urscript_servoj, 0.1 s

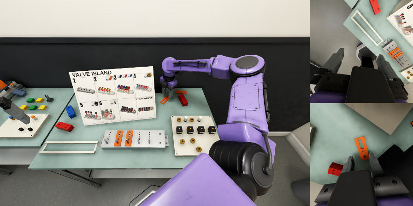R joints 122 59 39 85 -47 -83 -64, 534 -428 58, -1 0 -100, 97 23 -1, 44. L joints 162 4 7 90 19 -87 32, 514 225 295, 0 0 -100, 0 -100 0, 94. Torso joints 711. Base. Head -34 49. Camera 115 -44 605, 55 -37 -75, -56 -83 0
servoj([2.1276, 1.0296, 0.6784, 1.4813, -0.8190, -1.4449, -1.1198]) # right
rq_move(136) # right
servoj([2.8296, 0.0659, 0.1180, 1.5648, 0.3382, -1.5144, 0.5643]) # left
rq_move(0) # left
set_torso([0.711])
set_base([0.000, 0.000, 0.0000])
set_head([-0.5996, 0.8485])

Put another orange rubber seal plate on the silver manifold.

servoj([2.0370, 1.0029, 0.6952, 1.4373, -0.8530, -1.3574, -1.2437]) # right
servoj([2.8295, 0.0663, 0.1180, 1.5646, 0.3388, -1.5153, 0.5645]) # left
set_base([0.000, 0.000, -0.0001])
set_head([-0.5971, 0.8473])
